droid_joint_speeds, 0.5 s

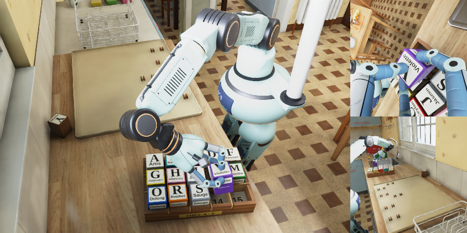R joints -39 58 49 38 100 43, 341 482 157, -74 21 -64, 65 -3 -76, 31, tips 0 -10 138, 30 5 144, -30 5 144. Torso joints 322. Base. Camera 575 886 764, -20 -70 -68, -96 27 0

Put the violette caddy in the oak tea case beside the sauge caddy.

[-0.01, 0.02, 0.02, -0.01, -0.05, -0.01, 0.89, 0.000, 0.000, 0.000, 0.000, 0.000, 0.000, 0.000, 0.000, 0.000, 0.000, 0.000, 0.000, 0.000]
